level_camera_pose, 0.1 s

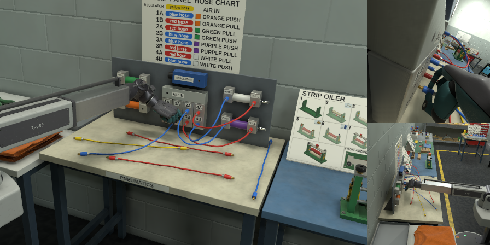R -17 658 1586, 28 93 23, 91 -17 -39, 0, tips 16 36 104, 20 59 103, 7 32 69, -8 29 63, -17 31 56. Base. Camera 719, 2 38 93, 100 -4 0
R496664646528593523591483461000t500500500i500500500m500500500r500500500l500500500 B500500500

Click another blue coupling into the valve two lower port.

R496664647t503512491i501488492r499500499l501500500
